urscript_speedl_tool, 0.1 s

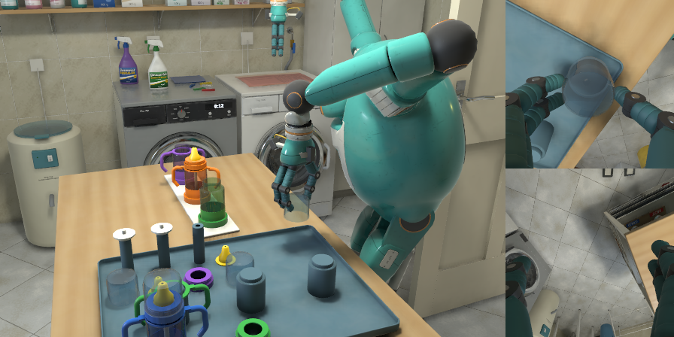R 88 242 1733, 0 100 0, -7 0 -100, 126, tips 0 -75 146, 12 74 147, -12 74 147. L 100 471 990, 1 100 -1, 74 0 67, 52, tips 0 34 145, 12 -34 146, -12 -35 146. Base. Camera 580, 0 37 93, 100 0 0

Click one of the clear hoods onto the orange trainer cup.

speedl(in_tool([0.000, 0.000, 0.000, 0.00, 0.00, 0.00]), a=5) # right
rq_move(0) # right
set_thumb([0.000, 0.000, 0.000]) # right
set_index([0.000, 0.000, 0.000]) # right
set_middle([0.000, 0.000, 0.000]) # right
speedl(in_tool([0.184, 0.045, -0.102, 0.00, 0.00, 0.00]), a=5) # left
rq_move(181) # left
set_thumb([0.000, 0.000, 0.000]) # left
set_index([0.000, 0.000, 0.000]) # left
set_middle([0.000, 0.000, 0.000]) # left
set_base([0.000, 0.000, 0.00])
